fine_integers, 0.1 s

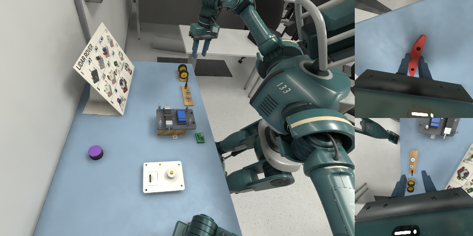R 400 -171 296, 0 0 -100, 83 56 0, 40. L 336 478 16, 0 0 -100, 98 -22 0, 23. Base. Camera 436 550 675, 0 -66 -75, -98 -14 12
39960,-17062,29554,-14805,-27705,-26,3975,33581,47835,1599,24496,19600,-3,2324,0,0,0

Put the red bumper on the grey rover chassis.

39959,-17060,29556,-14805,-27705,-25,3975,33687,46479,3299,24324,19813,-2,60,4,1,0
